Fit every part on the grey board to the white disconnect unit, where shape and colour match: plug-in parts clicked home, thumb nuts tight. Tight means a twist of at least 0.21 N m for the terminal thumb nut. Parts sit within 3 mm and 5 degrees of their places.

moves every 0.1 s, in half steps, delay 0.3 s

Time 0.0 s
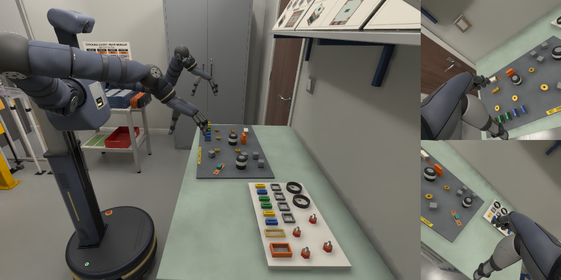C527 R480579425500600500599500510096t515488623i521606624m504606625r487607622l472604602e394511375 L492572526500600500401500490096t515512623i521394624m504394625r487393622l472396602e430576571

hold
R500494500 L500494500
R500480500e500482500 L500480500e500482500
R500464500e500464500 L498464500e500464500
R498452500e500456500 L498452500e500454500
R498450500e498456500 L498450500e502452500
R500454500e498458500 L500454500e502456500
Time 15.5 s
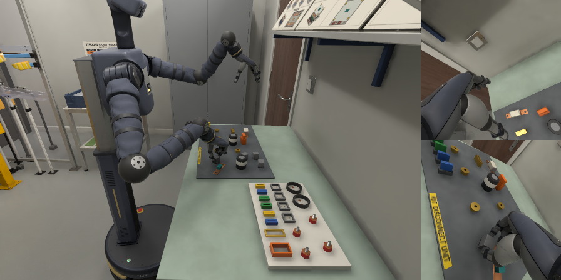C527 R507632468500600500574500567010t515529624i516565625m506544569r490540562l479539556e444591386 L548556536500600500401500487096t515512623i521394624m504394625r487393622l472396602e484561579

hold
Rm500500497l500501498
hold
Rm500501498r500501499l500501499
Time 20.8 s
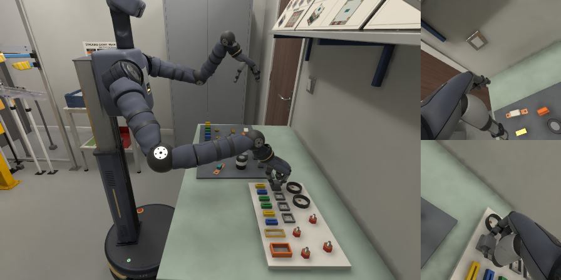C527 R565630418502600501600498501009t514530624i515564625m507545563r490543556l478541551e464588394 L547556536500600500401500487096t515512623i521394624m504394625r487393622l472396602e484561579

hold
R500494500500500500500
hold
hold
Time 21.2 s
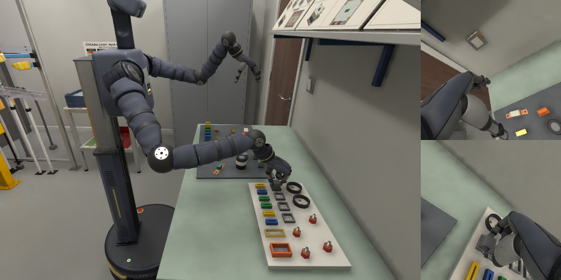C527 R565630418501600501600499501009t514530624i515564625m507545562r490543556l478541551e464587394 L548557536500600500401500487096t515512623i521394624m504394625r487393622l472396602e484561579

R500496500t502518494i503483494
R500498500t500501500i500500501
Rt500499500i500502500
R500496502t500498500i500503500
R498478513500502500500t500497499i500503499
R496460529t500492500i500508500m500499503r500499502l500500501
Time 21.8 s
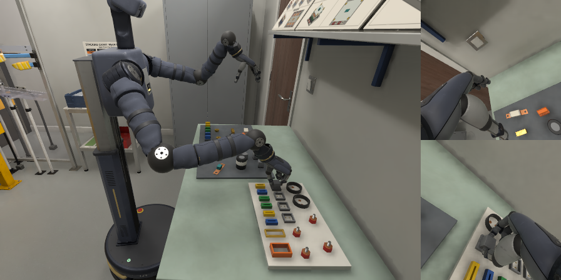C527 R565630418501600501600499501011t514529624i515565625m507545562r490543556l478541551e464587394 L548556536500600500401500487096t515512623i521394624m504394625r487393622l472396602e484561579

R491460559498506500500i500506500m500499507r500498506l501499504
R485472589498510502500t501495500m500498507r500499504l501499503
R484486603500510502500m500499507r500497504l501498505
R486496605500510500500m500500505r500499504l500500503
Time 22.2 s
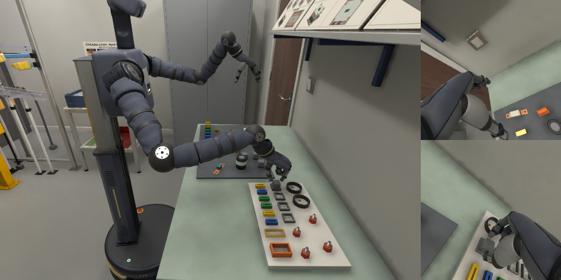C527 R565625421501600501600499500017t514524624i515570625m507544563r490543557l478541551e465587394 L548556536500600500401500487096t515512623i521394624m504394625r487393622l472396602e484561579

R486506603500510500500r500498503l500500503
R486510596500510502500m500501502r500500502
R488518576500508502500r500500502l501500501
R492522551500506500500l501500501
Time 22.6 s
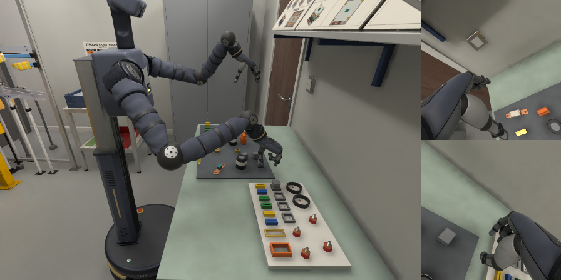C527 R562621442501600500600499493023t515520624i515573625m507543572r490540563l478539557e469591403 L548557536500600500401500487096t515512623i521394624m504394625r487393622l472396602e484561579

R494516524
Rl500499501
R500500500
hold
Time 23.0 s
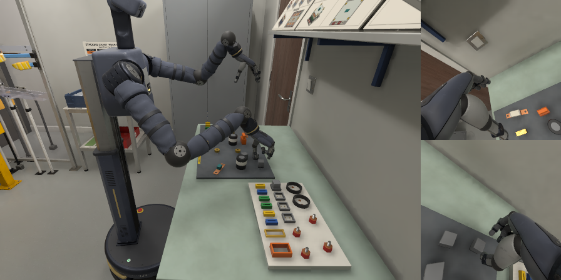C527 R559625459500600500599500486024t515520624i515574625m507544574r490540565l479540558e472596414 L548557536500600500401500487096t515512623i521394624m504394625r487393622l472396602e484561579

R500502502
R500514500
R500528498
R500530498e495502497
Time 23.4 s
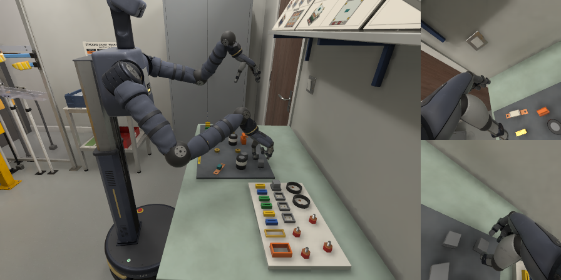C527 R559625460500600500599500486024t515520624i515574625m507544574r490540566l478539559e472596415 L548556536500600500401500487096t515512623i521394624m504394625r487393622l472396602e484561579

R500526500
R500516500
R498506500
hold
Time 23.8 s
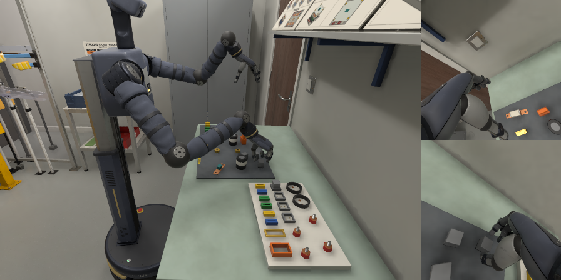C527 R559630460500600500599500486024t515520624i515574625m507544574r490540566l478539559e471597415 L548556536500600500401500487096t515512623i521394624m504394625r487393622l472396602e484561579

hold
Rt500503500i500497500
R500500500t500504500i500496500
hold
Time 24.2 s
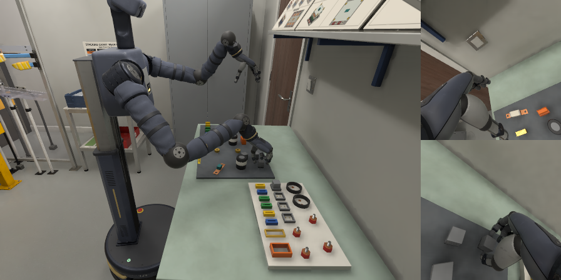C527 R559632460500600500599500486024t515520624i515574625m507544574r490540566l478539559e471597414 L548556536500600500401500487096t515512623i521394624m504394625r487393622l472396602e484561579

Rt500503500i500496500
Rt500503500i500496500
Ri500496500
Rt500503500i500496500
Rt500503500i500496500
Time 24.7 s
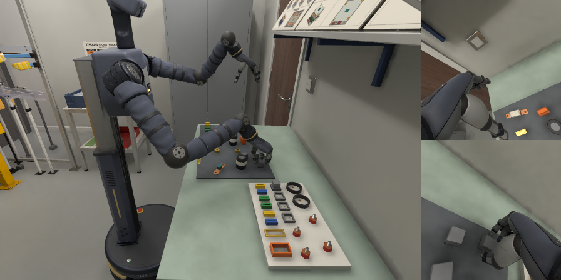C527 R559632460500600500599500486018t515524624i515570625m507544574r490540566l478539559e471597414 L548556536500600500401500487096t515512623i521394624m504394625r487393622l472396602e484561579

Ri500496500
Rt500501500i500498500
Rt500508498i501492497m500500498r500500498l501500499
Rt501514496i502486495m500500497r500500497l501500497
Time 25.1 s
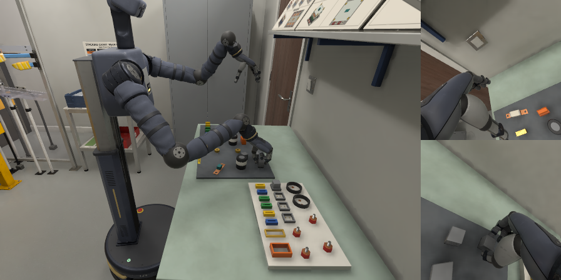C527 R559632460500600500599500486013t515526624i515565626m507544574r490540566l478539559e471597414 L548556536500600500401500487096t515512623i521394624m504394625r487393622l472396602e484561579

Rt501516496i502485495m500500497
Rt501516496m500500497r500500497l501500497
Ri502485496m500500497r500500497l501501497
Rm500500497
Rm500500497r500500497l500500498
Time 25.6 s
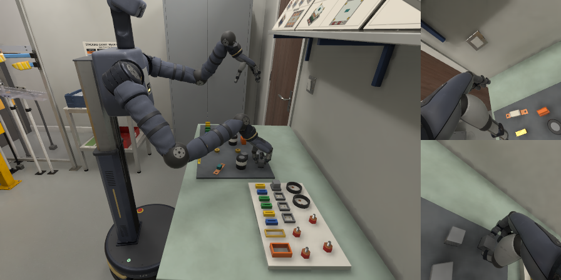C527 R559632460500600500599500486011t515528624i515563625m507544571r490540563l479539557e471597414 L548556536500600500401500487096t515512623i521394624m504394625r487393622l472396602e484561579

R500496500m500500497l500500498
R500478500i503485495m500500497r500501497l500500498
R500460500
R500454500m500500497l500501499
